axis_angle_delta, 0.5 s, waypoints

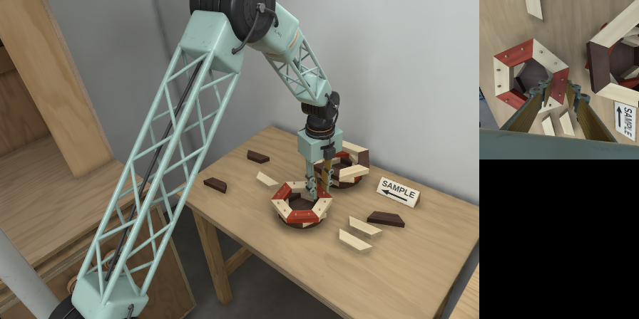R 814 59 84, 0 0 -100, 94 -34 0, 37. Base. Camera 44 -459 927, 52 62 -60, 70 -71 -13

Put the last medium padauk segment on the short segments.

position: 0.0 0.0 -0.1; gripper: 4.8
base: 0.0 0.0 0.0
